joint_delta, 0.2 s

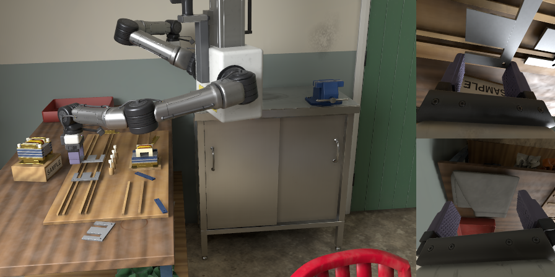R joints 115 29 69 119 67 86 29, 48 -623 283, 0 0 -100, 0 100 0, 94. L joints 81 6 -90 60 82 -85 39, 625 -6 59, 0 0 -100, 26 96 0, 63. Torso joints 305. Base. Camera 682 1652 703, -32 -88 -35, -94 35 -2

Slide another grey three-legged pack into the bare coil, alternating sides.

R500500500501500500499500 L527545515588517464541490 B500500500
